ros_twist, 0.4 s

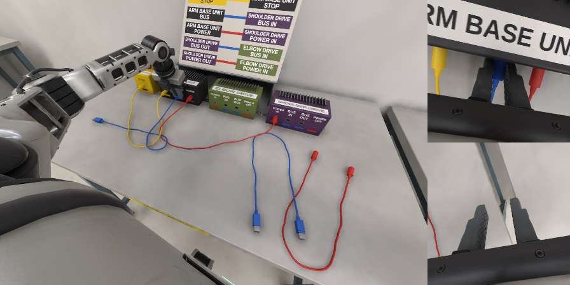R 404 -380 173, 34 0 -94, 0 -100 0, 30. L 552 463 47, 34 5 -94, 13 -99 0, 15. Base. Head 30 49. Camera 108 39 427, 57 33 -75, 50 -87 0

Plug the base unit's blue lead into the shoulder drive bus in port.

right_twist: {linear: {x: 0.000, y: 0.000, z: 0.000}, angular: {x: 0.00, y: 0.00, z: 0.00}}
right_gripper: {position: 0.030}
left_twist: {linear: {x: 0.000, y: 0.000, z: 0.000}, angular: {x: 0.00, y: 0.00, z: 0.00}}
left_gripper: {position: 0.030}
cmd_vel: {linear: {x: 0.000, y: 0.000}, angular: {z: 0.000}}
head: {pan: 0.00, tilt: 0.00}
